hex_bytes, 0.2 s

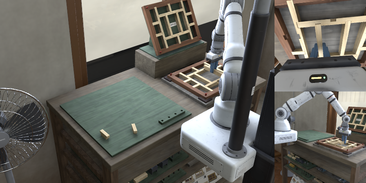R 468 930 1681, 0 100 0, -78 0 -63, 15. Camera 996, 1 54 84, 100 -1 0

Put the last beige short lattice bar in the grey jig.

7FC8028248067E3823FF7
